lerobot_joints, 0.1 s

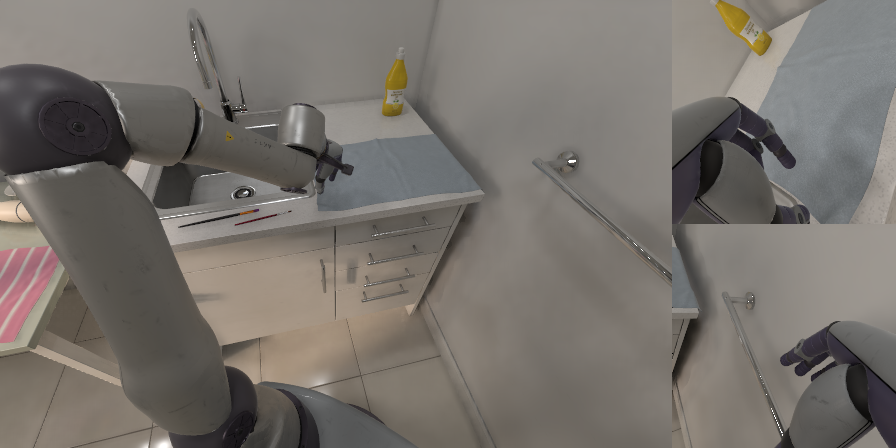R joints -37 -5 97 -44 75 49, 395 -242 1225, 0 0 -100, 98 -20 0, 106, tips 16 -12 136, 28 115 137, 6 116 138, -18 116 134. L joints -2 11 126 -89 27 74, 515 307 983, 3 17 -98, -100 -8 -5, 16, tips 17 -24 137, 25 -78 138, 5 -36 98, -11 -30 88. Head 27 49. Camera 40 35 1442, 59 30 -75, 45 -89 0
{"right_j1.pos": -37.1, "right_j2.pos": -5.0, "right_j3.pos": 97.2, "right_j4.pos": -43.5, "right_j5.pos": 74.8, "right_j6.pos": 49.0, "right_grip.pos": 100, "right_thumb_x.pos": 16.4, "right_thumb_y.pos": -12.1, "right_thumb_z.pos": 135.7, "right_index_x.pos": 28.4, "right_index_y.pos": 114.7, "right_index_z.pos": 137.3, "right_middle_x.pos": 5.5, "right_middle_y.pos": 115.6, "right_middle_z.pos": 137.8, "right_ring_x.pos": -17.6, "right_ring_y.pos": 115.8, "right_ring_z.pos": 133.9, "left_j1.pos": -2.2, "left_j2.pos": 10.6, "left_j3.pos": 125.9, "left_j4.pos": -89.1, "left_j5.pos": 27.2, "left_j6.pos": 74.4, "left_grip.pos": 15, "left_thumb_x.pos": 16.7, "left_thumb_y.pos": -24.2, "left_thumb_z.pos": 136.6, "left_index_x.pos": 24.9, "left_index_y.pos": -77.7, "left_index_z.pos": 138.0, "left_middle_x.pos": 5.5, "left_middle_y.pos": -36.2, "left_middle_z.pos": 98.3, "left_ring_x.pos": -10.9, "left_ring_y.pos": -30.5, "left_ring_z.pos": 88.1, "pan.pos": 26.9, "tilt.pos": 48.6}

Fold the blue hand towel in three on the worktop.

{"right_j1.pos": -37.1, "right_j2.pos": -5.0, "right_j3.pos": 97.2, "right_j4.pos": -43.5, "right_j5.pos": 74.7, "right_j6.pos": 49.0, "right_grip.pos": 100, "right_thumb_x.pos": 16.4, "right_thumb_y.pos": -12.0, "right_thumb_z.pos": 135.8, "right_index_x.pos": 28.4, "right_index_y.pos": 114.7, "right_index_z.pos": 137.3, "right_middle_x.pos": 5.5, "right_middle_y.pos": 115.6, "right_middle_z.pos": 137.8, "right_ring_x.pos": -17.6, "right_ring_y.pos": 115.8, "right_ring_z.pos": 133.9, "left_j1.pos": -2.2, "left_j2.pos": 10.8, "left_j3.pos": 125.6, "left_j4.pos": -88.5, "left_j5.pos": 27.2, "left_j6.pos": 73.9, "left_grip.pos": 16, "left_thumb_x.pos": 16.8, "left_thumb_y.pos": -23.7, "left_thumb_z.pos": 136.8, "left_index_x.pos": 25.3, "left_index_y.pos": -77.8, "left_index_z.pos": 138.0, "left_middle_x.pos": 5.5, "left_middle_y.pos": -36.3, "left_middle_z.pos": 98.5, "left_ring_x.pos": -10.9, "left_ring_y.pos": -30.5, "left_ring_z.pos": 88.3, "pan.pos": 26.7, "tilt.pos": 48.6}
